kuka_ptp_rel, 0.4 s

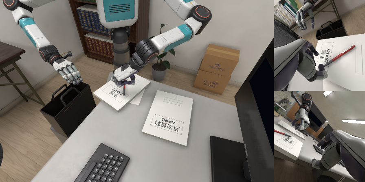R joints -59 61 18 125 39 18 7, 342 -292 795, 58 32 -75, 65 36 67, 45, tips 15 18 122, 21 77 123, 4 78 123, -13 78 120, -28 80 107. L joints 71 23 -86 96 90 -56 -41, 424 -86 774, 0 0 -100, 28 96 0, 14, tips 17 -24 104, 17 -71 106, 7 -35 86, -9 -31 78, -18 -32 70. Torso joints 340. Camera 947 -186 1273, -67 21 -71, 31 95 -2

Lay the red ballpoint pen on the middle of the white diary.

R: PTP_REL {A1 -0.01, A2 -0.01, A3 0.01, A4 -0.08, A5 0.00, A6 0.08, A7 0.03}
L: PTP_REL {A1 3.87, A2 1.74, A3 4.63, A4 -3.69, A5 6.82, A6 -6.31, A7 -5.37}
L: GRIP(13.9)
